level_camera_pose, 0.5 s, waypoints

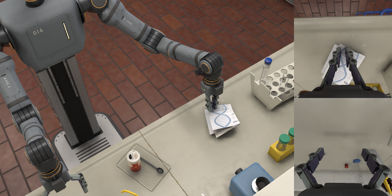R -331 1013 418, 14 96 -23, 85 0 53, 106. L 178 1111 839, 6 99 -10, 85 0 53, 13. Camera 2029, -6 78 63, 100 8 0
R417753354514596477585500553106 L544778460506599490585500553013

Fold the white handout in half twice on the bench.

R417753355514596477585500553106 L540766453529596500581475553035
